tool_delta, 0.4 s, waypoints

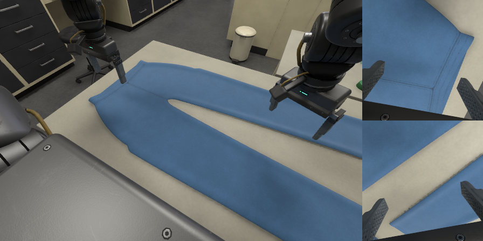R 286 330 264, 19 98 0, -54 10 84, 110. L -247 354 482, 0 100 0, -87 0 50, 110. Base. Head 30 52. Camera 494, 0 79 62, 100 0 0

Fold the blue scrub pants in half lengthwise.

R438432540515485550500 L501500500
